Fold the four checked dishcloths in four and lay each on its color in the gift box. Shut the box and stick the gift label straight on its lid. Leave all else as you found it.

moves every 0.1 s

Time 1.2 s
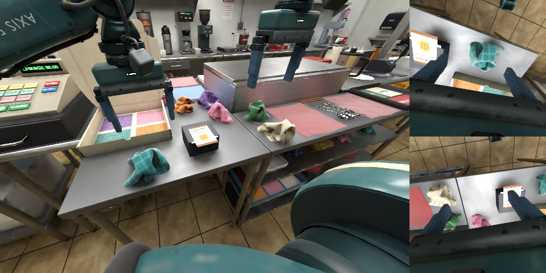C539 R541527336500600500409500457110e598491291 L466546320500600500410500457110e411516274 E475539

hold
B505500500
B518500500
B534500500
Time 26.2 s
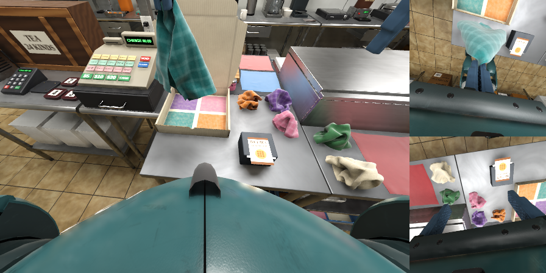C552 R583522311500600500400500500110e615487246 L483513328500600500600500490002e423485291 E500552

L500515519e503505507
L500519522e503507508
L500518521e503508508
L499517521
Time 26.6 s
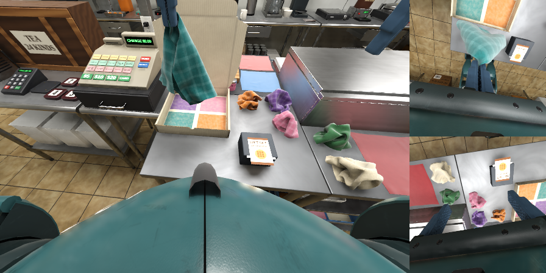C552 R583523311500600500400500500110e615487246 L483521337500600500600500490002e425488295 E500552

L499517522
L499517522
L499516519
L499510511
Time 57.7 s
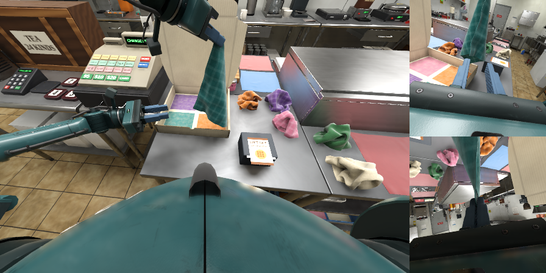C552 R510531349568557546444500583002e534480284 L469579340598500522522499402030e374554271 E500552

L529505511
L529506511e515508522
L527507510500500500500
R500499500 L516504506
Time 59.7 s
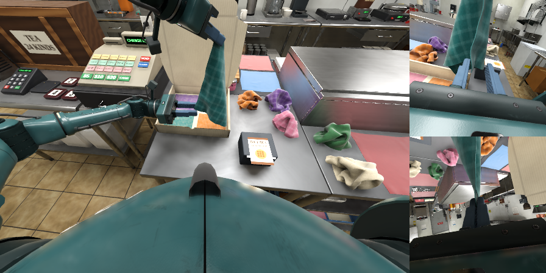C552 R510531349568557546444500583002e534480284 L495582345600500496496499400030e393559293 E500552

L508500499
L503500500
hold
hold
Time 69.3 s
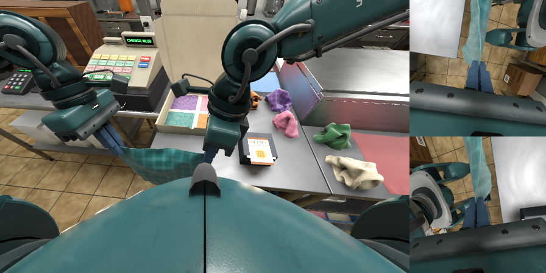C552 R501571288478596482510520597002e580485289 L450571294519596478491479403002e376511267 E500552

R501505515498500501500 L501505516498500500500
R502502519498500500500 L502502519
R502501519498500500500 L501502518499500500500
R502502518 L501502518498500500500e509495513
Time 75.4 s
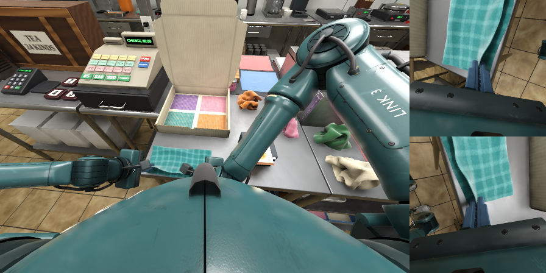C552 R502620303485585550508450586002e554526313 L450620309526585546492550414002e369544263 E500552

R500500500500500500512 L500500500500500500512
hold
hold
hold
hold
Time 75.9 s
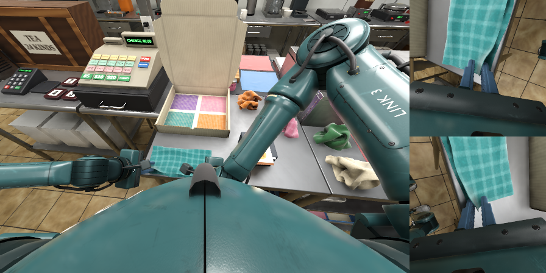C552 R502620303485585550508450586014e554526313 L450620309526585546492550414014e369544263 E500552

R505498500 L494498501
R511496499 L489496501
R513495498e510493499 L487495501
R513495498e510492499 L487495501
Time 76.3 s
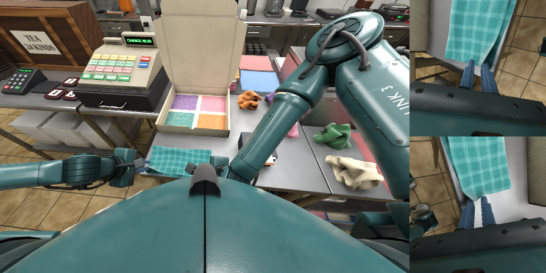C552 R506618302485585550508450586014e557524313 L445618309526585546492550414014e367543258 E500552

R514496500e511495498 L486496501
R513496500500499500526e511493498 L487496501500500500526
R506495501497495497500 L490493503496500501500
R498493503493490494500 L494490504492500501500
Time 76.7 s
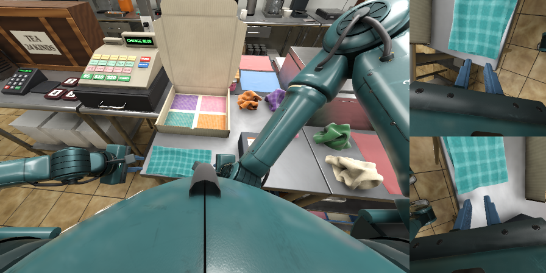C552 R510616302485587547502453588029e561520312 L440616310526587543491546412030e366541251 E500552

R493493504492487493500e507477494 L496489505490500501500
R493493504491486494500e511483494 L496489504490500501500
R493492504491486494500e505481493 L496488504490500501500
R494492504492486493500e497477492 L495488503490500501500
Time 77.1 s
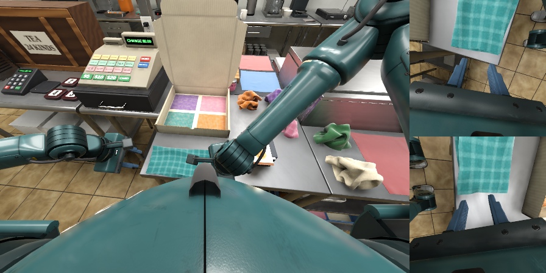C552 R507613304486594532479465592040e564511309 L438611312524592529491532406040e366539254 E500552

R494492504492487493500e497482493 L495488504490500501500
R494492504491487493500e501489495 L495488504490500501500
R494492504491486493500 L495488504490500501500
R494492504492486494500 L495489504490500501500
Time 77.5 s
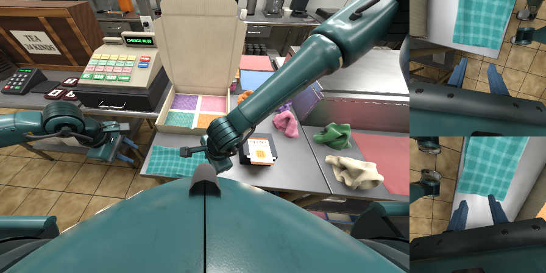C552 R504609306491598517458480589040e563504306 L436605313523596515490517402040e367536257 E500552

R494492503492486494500 L495488504491500501500
R495492503491486493500 L496487504490500501500
R495491504491486493500 L496487504490500501500
R495492503492487494500 L496488503491500501500
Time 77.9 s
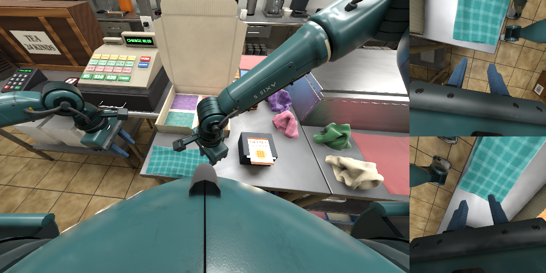C552 R502606308498600503440496580040e562504306 L434600315522598501490503401040e369534262 E500552

R497495501495492496500 L497493502495500501500
hold
R500500500
hold
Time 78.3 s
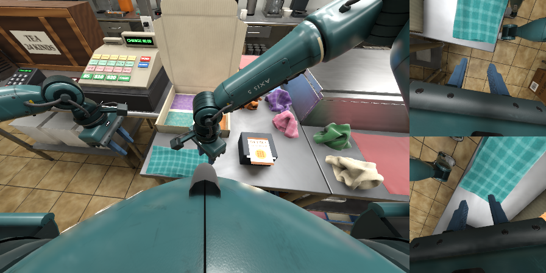C552 R501605308500600500436500577040e562506307 L434599315521598498490500400040e369534264 E500552

R498501501500499500504
R491504502500493500500
R484507503500486500500
R481508504500483500500 L500500500
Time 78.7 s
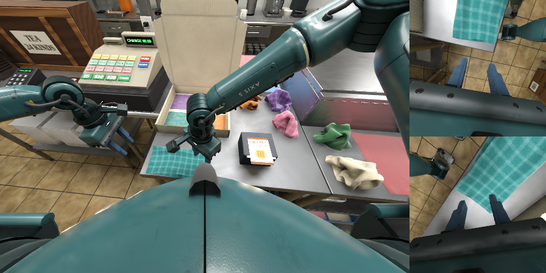C552 R496607309500600500426500567044e559508308 L434599315521598498490500400040e369534264 E500552

R481508505500483500500
R481508505500483500500
R481508504500483500500e484511503
R480508504500483500500e483510502
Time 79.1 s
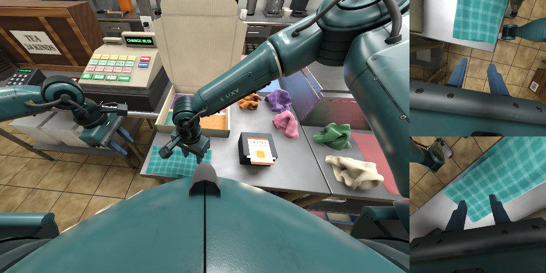C552 R488610311501600500411500546044e552514310 L434599315521598498490500400040e369534264 E500552

R480508504500483501500
R480508504500483501500
R480508504501483500500
R481508504501484500500
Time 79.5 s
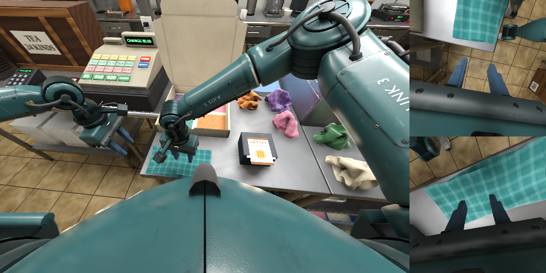C552 R479614312500600501402500522044e544520311 L434599315521598498490500400040e369534264 E500552

R483509504500485500500
R489510502500490500500
R496511501
R500511500
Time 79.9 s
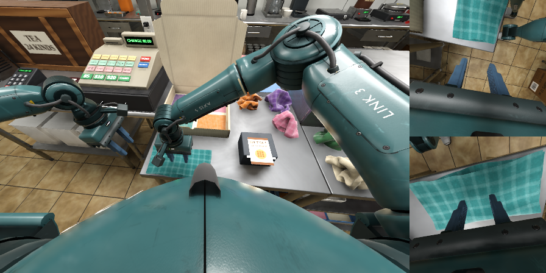C552 R476619313500600500400500510044e540525311 L434599315521598498490500400040e370534264 E500552

R500511500
hold
R500502500
R500500500
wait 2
R501501500
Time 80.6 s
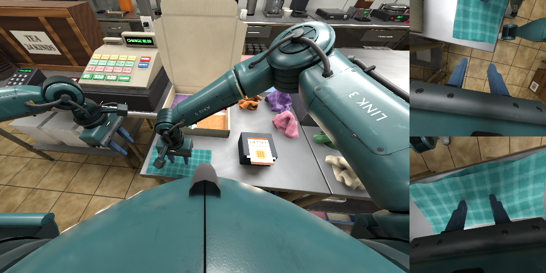C552 R476621313500600501401500510044e539527311 L434599315521598498490500400040e369534264 E500552

R501503501
R501504501
R501504501
R501504500
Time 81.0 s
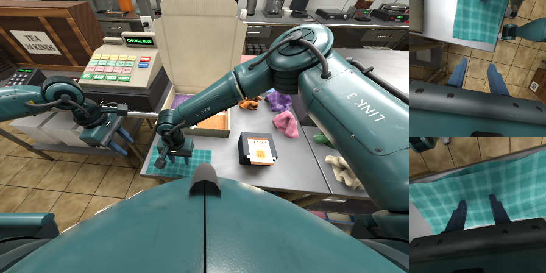C552 R476622314500600501401500510044e539528311 L434599315521598498490500400040e369534264 E500552

R501504500
hold
R500501500
hold
hold
R500501500
R500502500
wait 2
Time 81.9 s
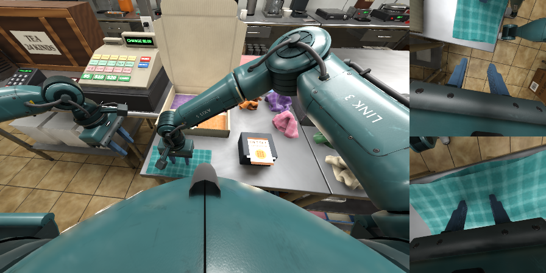C552 R476623314500600501401500510044e539528312 L434599315521598498490500400040e369534264 E500552

R500502500500500500495
hold
hold
hold
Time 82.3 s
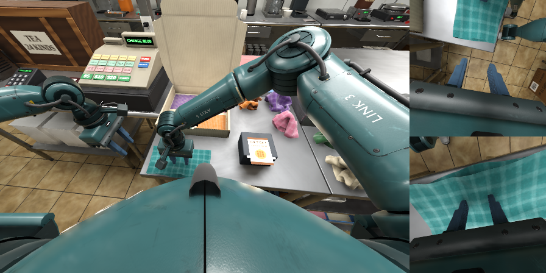C552 R476623314500600501401500510039e539528312 L434599315521598498490500400040e369534264 E500552

R500502500500500500495
hold
hold
hold
R501502500500500500494
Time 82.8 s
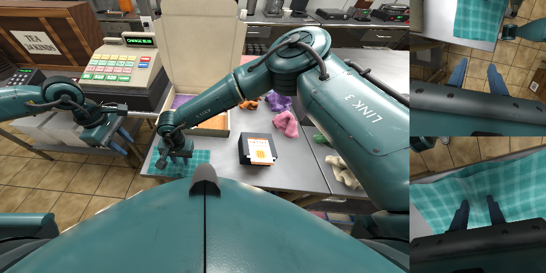C552 R476623314500600501401500510030e539528312 L434599315521598498490500400040e369534264 E500552

hold
hold
hold
R500502500500500500495
hold
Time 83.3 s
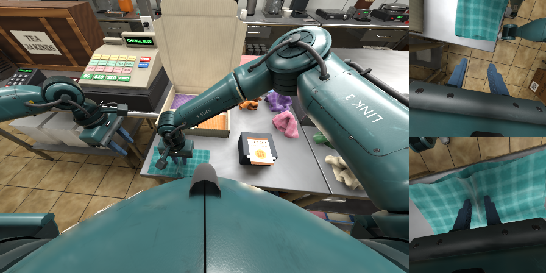C552 R476623314500600501401500510024e539528312 L434599315521598498490500400040e369534264 E500552

hold
hold
R500502500499500500495
hold
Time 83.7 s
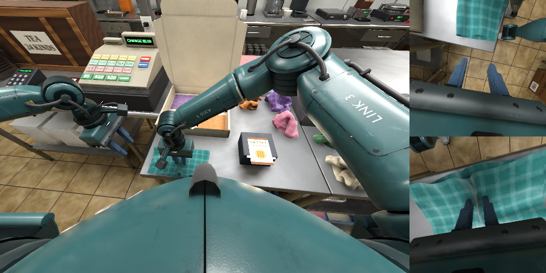C552 R476623314500600500401500510020e539528312 L434599315521598498490500400040e369534264 E500552

R500502500500500500500
hold
R501502500500500500494
hold
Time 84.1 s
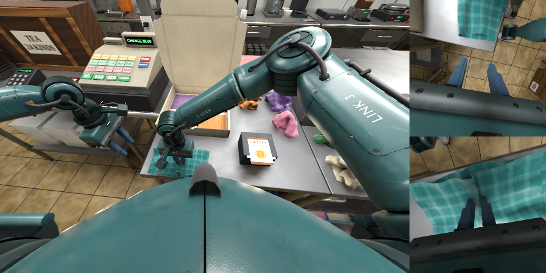C552 R476623314500600500401500510014e539528312 L434599315521598498490500400040e369534264 E500552

hold
R500502500
R500502500500500500496
hold
R500502500500500500497
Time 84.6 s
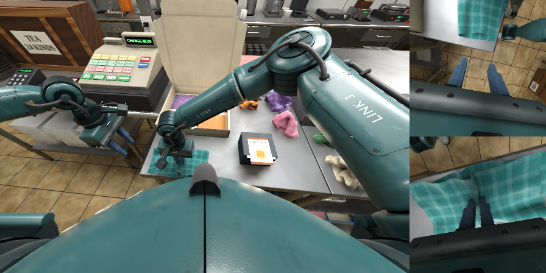C552 R476623314500600500401500510010e539528312 L434599315521598498490500400040e369534264 E500552

hold
R500502500500500500497
hold
hold
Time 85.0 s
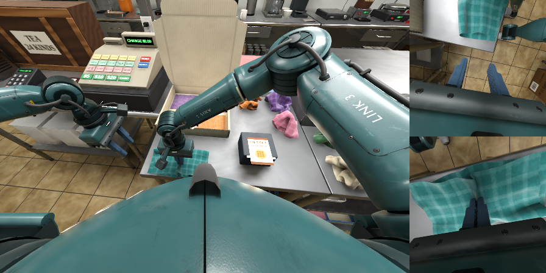C552 R476623314500600501401500510002e539528312 L434599315521598498490500400040e369534264 E500552

hold
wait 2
R501502500500500500514
R501502500500500500506
hold
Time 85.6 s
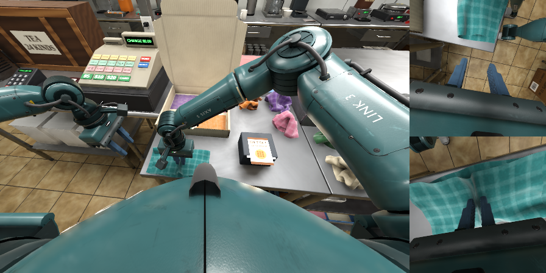C552 R476623314500600501401500510008e540528312 L434599315521598498490500400040e369534264 E500552

hold
R500502500
hold
R500502500500500500506
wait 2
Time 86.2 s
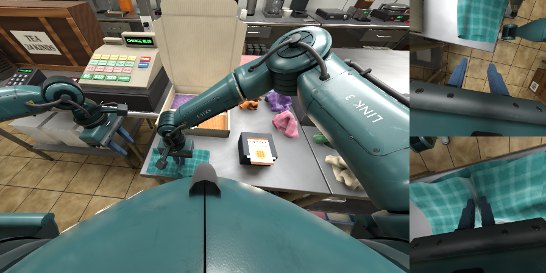C552 R476623314500600501401499510013e540528312 L434599315521598498490500400040e369534264 E500552

hold
R501502500500500500506
hold
hold
hold
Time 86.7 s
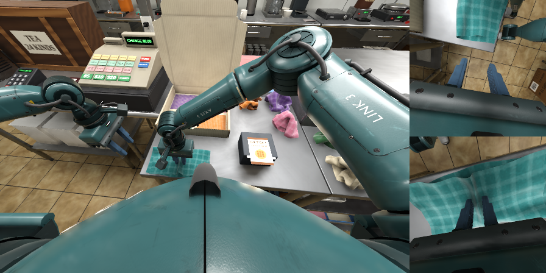C552 R476623314499600501401499510018e540528312 L434599315521598498490500400040e370534264 E500552

R501502500500500499507
hold
hold
hold
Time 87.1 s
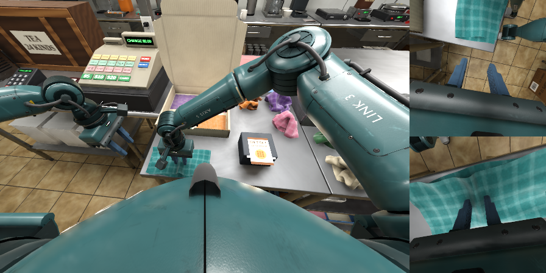C552 R476623314500600501401500510025e539528312 L434599315521598498490500400040e369534264 E500552

R500502500499500500506
hold
R500502500500500500500
hold
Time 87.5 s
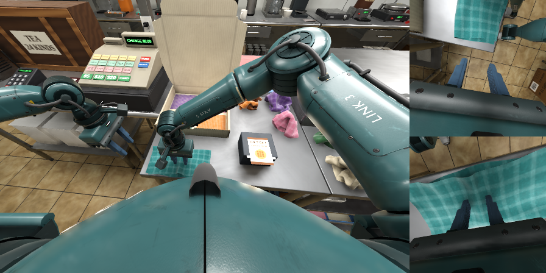C552 R476623314500600500401500510031e539529312 L434599315521598498490500400040e369534264 E500552

R501502500500500500506
hold
hold
hold
R500502500500500500508
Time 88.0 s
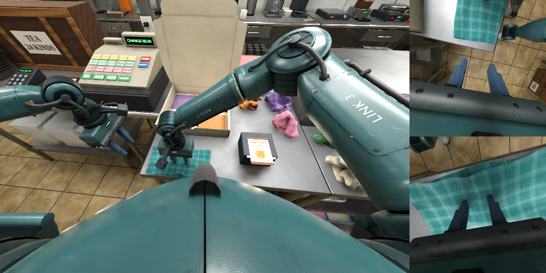C552 R476623314500600500401500510040e540528312 L434599315521598498490500400040e369534264 E500552

hold
hold
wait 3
R501493499 L500500500499500500508
R500485499
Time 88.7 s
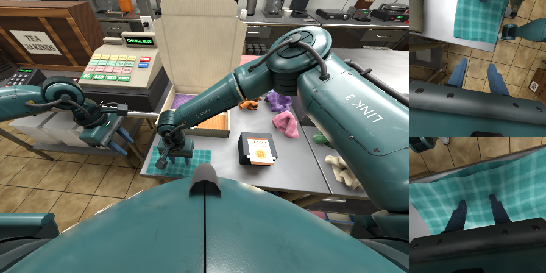C552 R476623314500600500401500510044e540528312 L434599315521598498490500400040e370534264 E500552

R500481500 L500500500500500500500
R502481500500501500500e503484498 L500500500501501500500
R508483500500505500500e509484499 L501502499501507502500
R514485500500509500500e514486500 L503505499502513504500
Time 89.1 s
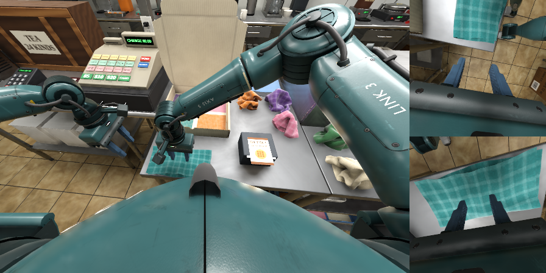C552 R478614314500600501401500513044e543521311 L434599315520598497486500401048e370533265 E500552

R518487500500511500500e518487500 L505506500502517504500
R519487500500511500500e517486499 L505506500502518504500
R519487500500511500500e518485498 L503506500502517504500
R520487499499512500500 L503506500502517504500
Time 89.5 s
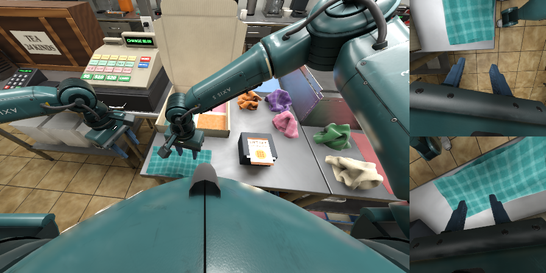C552 R486609314500600501404499530044e550515311 L436602315513599496461502408048e372533270 E500552

R521488499499512499500 L503506501502517504500e507496512
R521488500500511499500 L504506502502517504500
R520488499500511500500 L504505502503517504500
R519488499500512500500 L504506500503517504500
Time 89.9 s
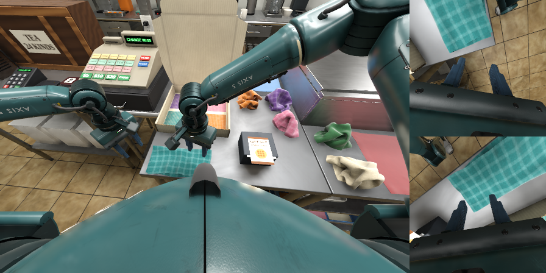C552 R495602313500600501411500546044e559509309 L438603316506600497438502421048e374531275 E500552

R520489499500512500500e517487495 L504506500502517504500
R520489500500511500500e517486494 L504506501502517504500
R520488502500511500500 L506506501502517502500
R520488504499511500500 L507506500501517500500
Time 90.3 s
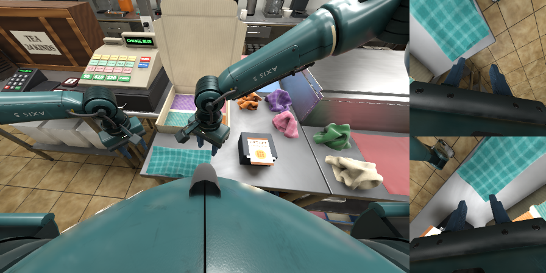C552 R503598313500600501421499561044e567504306 L440607316501600500420500440048e377532279 E500552

R519488504500511499500 L508505501500517499500
R519489504500511499500 L508506501500517499500
R520489503500512500500 L508506501500517499500
R521489503500512500500 L508505501501517499500
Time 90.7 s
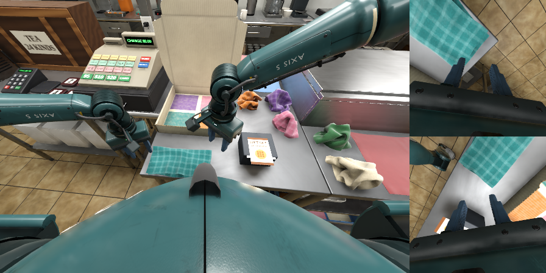C552 R512593315500600501432500574044e576501302 L443610316502600500407502463048e379533282 E500552

R520489503500511500500 L509504501501517499500
R519489503500511500500 L509505501500517499500
R519489504500511500500 L508506501500517498500
R519489504499512500500e515492488 L508506500500517498500
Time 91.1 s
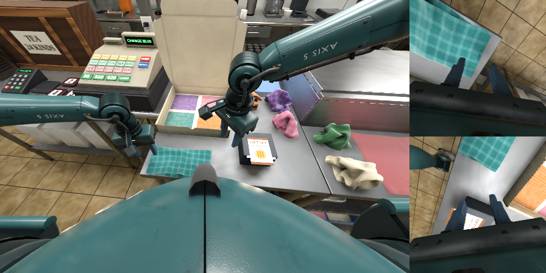C552 R520588316500600501446499584044e585498298 L447612316504600499401504488048e381534284 E500552

R519489504499512499500e514492488 L509506500501517499500
R518490504500510499500 L508506500501516499500
R512495502500506500500 L505504500500510499500
R504498501
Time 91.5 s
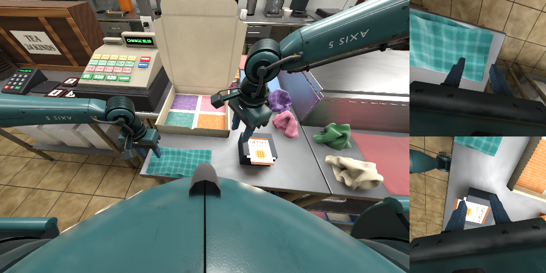C552 R527584318500600500459500591044e590496293 L450614316505600499401505510048e382535287 E500552

hold
hold
hold
L499507500
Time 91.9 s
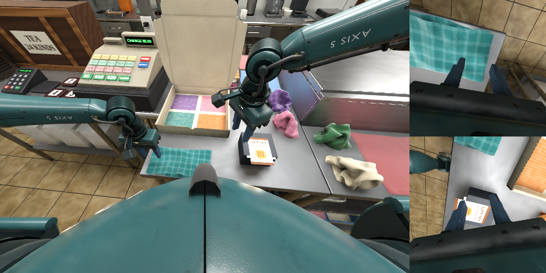C552 R528584318500600500459500591044e591496293 L450614316505600499401505510048e383535287 E500552

L498514500
L497517501
L498516501
L499510500
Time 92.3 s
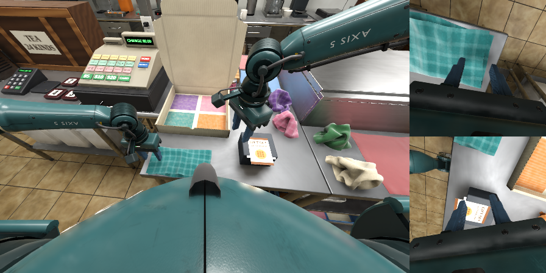C552 R528584318500600500459500591044e591496293 L450621317505600499401505510048e383538287 E500552

hold
hold
L500501500
L500503500
L501505499
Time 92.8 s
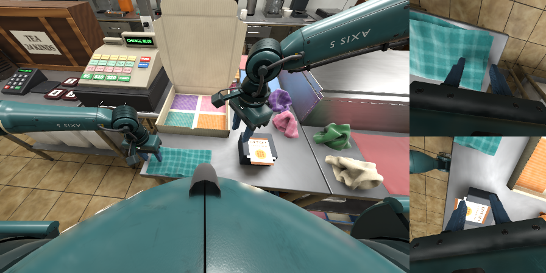C552 R528584318500600500459500591044e590496293 L449622317505600499401505510048e383538288 E500552

L501505499
L501504499
L500504500
hold
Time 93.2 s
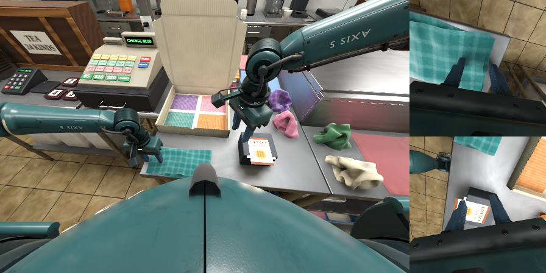C552 R528584318500600500459500591044e590496293 L450624316505600499401505510048e384539288 E500552

L500501500
hold
hold
L500501500500500500495
L500501500500500500490
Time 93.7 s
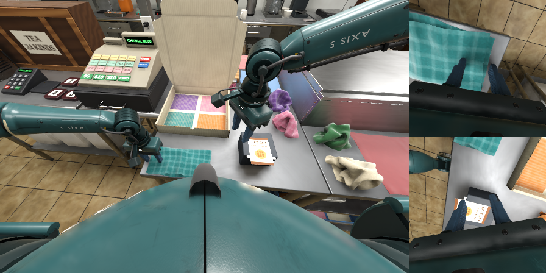C552 R528584318500600500459500591044e591496293 L450624316505600499401505510039e384539288 E500552

L501501500500500499500
L501500500500500499495
hold
L501501499500500498495
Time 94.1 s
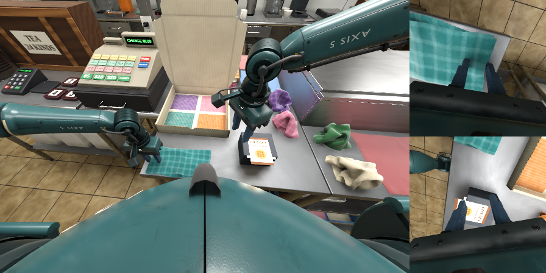C552 R528584318500600500459500591044e590496293 L450624316506600499401506510029e384539288 E500552

L502501499
L503501499499500498494
L504501499
L504501499500500499495
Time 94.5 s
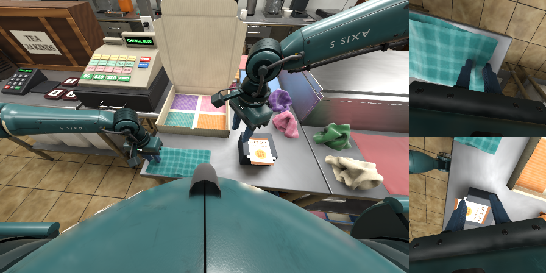C552 R528584318500600500459500591044e591496293 L451624316508600499401508510019e383540288 E500552

L504500499500500499500
L504500499500500499494
L503500500
L502500500500500500496
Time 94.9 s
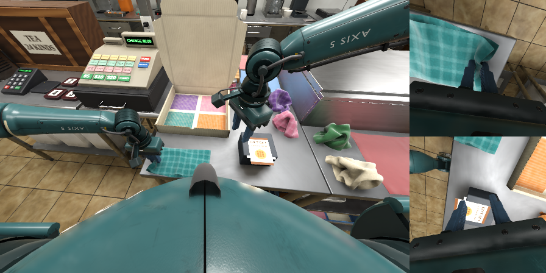C552 R528584318500600500459500591044e591496293 L452624316508600499401509510011e384540288 E500552

L503500500
L503500500500500500494e504498504
L504500500500500500494e503496504
L504500499500500500495
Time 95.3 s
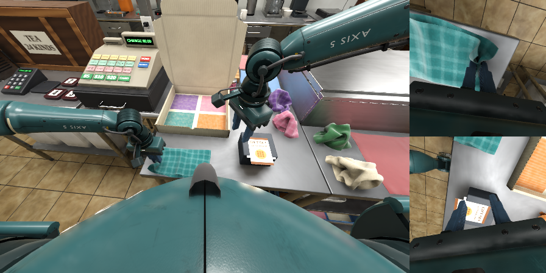C552 R528584318500600500459500591044e590496293 L453624316508600499401508510009e385539290 E500552

L503500499500500500495
hold
hold
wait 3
L501493500500500499500
